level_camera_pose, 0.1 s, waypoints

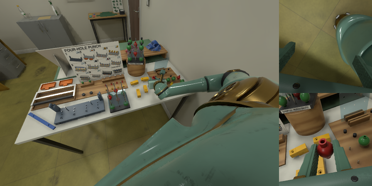R 101 473 512, -11 41 91, 99 0 12, 27. L -293 669 -246, 0 100 0, 79 0 62, 110. Base. Head -38 51. Camera 1418, 0 78 63, 100 0 0
R525618378489541591599500512027 L427667189500600500579500562110 B500500500 E500500

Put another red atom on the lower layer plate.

R497610367480541589598500522017 E501500
